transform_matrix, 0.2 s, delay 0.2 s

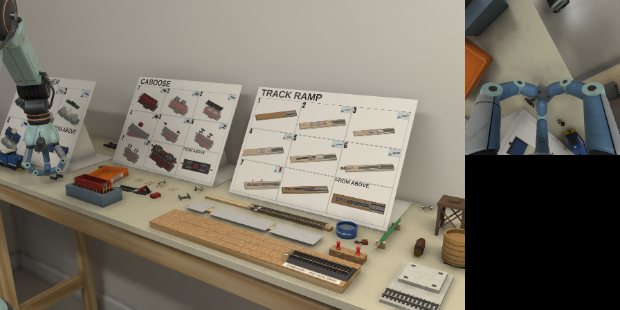R 318 319 33, 2 1 -100, -50 87 0, 20, tips 0 -18 131, 16 8 133, -17 8 133. Base. Camera -297 -879 451, 74 61 -29, 63 -77 -2
matrix: -0.865 -0.501 0.016 0.318 -0.501 0.866 0.010 0.319 -0.019 0.001 -1.000 0.033; gripper: 0.020; thumb: 0.000 -0.018 0.131; index: 0.016 0.008 0.133; middle: -0.017 0.008 0.133
base: 0.000 0.000 0.000

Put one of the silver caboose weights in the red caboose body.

matrix: -0.961 -0.275 0.013 0.325 -0.275 0.962 0.006 0.231 -0.014 0.003 -1.000 0.068; gripper: 0.006; thumb: 0.000 -0.017 0.130; index: 0.009 0.007 0.129; middle: -0.010 0.006 0.129
